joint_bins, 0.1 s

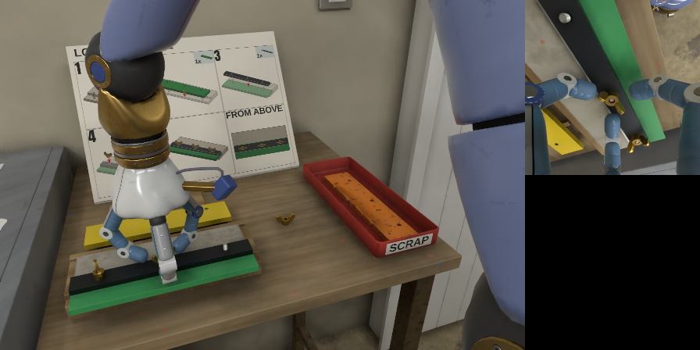R joints 18 27 31 117 -22 41 -80, 457 61 52, 0 0 -100, -31 95 0, 39, tips 0 -27 133, 24 14 132, -24 13 132. Torso joints 531. Base. Camera 57 170 381, 74 -49 -46, -57 -82 -2

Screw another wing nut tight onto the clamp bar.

136 131 138 128 120 130 92 69 128 128 128 128 128 128 128 128 128 128 128 128 128
